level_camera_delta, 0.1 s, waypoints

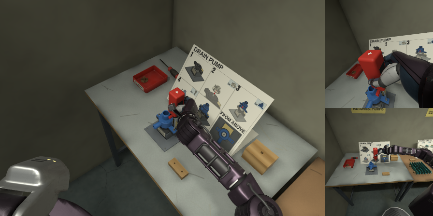R 50 643 554, -54 57 62, 73 -4 68, 37, tips 17 15 106, 17 65 106, 3 64 106, -11 63 102, -23 84 88. Base. Camera 891, 0 77 64, 100 0 0

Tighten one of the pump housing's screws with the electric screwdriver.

R501500500500500501485t500521496i500492499m500492498r500498500l500500500 B500499500
